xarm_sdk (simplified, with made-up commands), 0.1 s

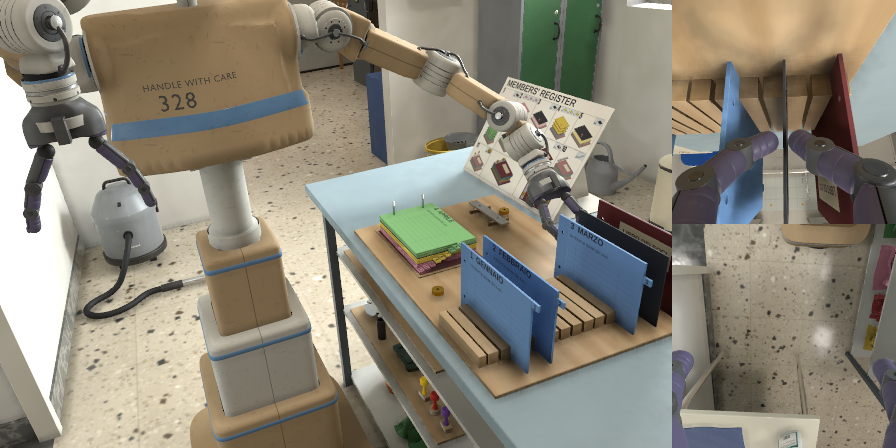R 470 -216 394, 0 0 -100, 0 100 0, 126, tips 0 -74 146, 0 74 147. L 421 637 87, 77 -1 -64, 1 100 0, 7, tips 0 11 146, 0 -12 146. Base. Camera 1212 -107 679, -85 26 -46, 34 94 -10
right.set_servo_cartesian([470.4, -216.2, 393.8, -179.9, -0.1, -180.0])
right.set_gripper_position(850)
right.move_thumb(0.0, -74.4, 146.1)
right.move_index(0.0, 73.6, 146.7)
left.set_servo_cartesian([421.4, 637.3, 87.0, -180.0, 50.3, 179.3])
left.set_gripper_position(44)
left.move_thumb(0.0, 11.4, 145.6)
left.move_index(0.0, -11.8, 146.2)
base.move(0.0, 0.0, 0.0)

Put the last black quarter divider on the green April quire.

right.set_servo_cartesian([469.9, -216.2, 394.0, -179.9, -0.1, -180.0])
left.set_servo_cartesian([430.8, 637.8, 86.8, -180.0, 50.3, 179.3])
left.set_gripper_position(43)
left.move_thumb(0.0, 11.6, 145.6)
base.move(0.1, 0.0, 0.0)
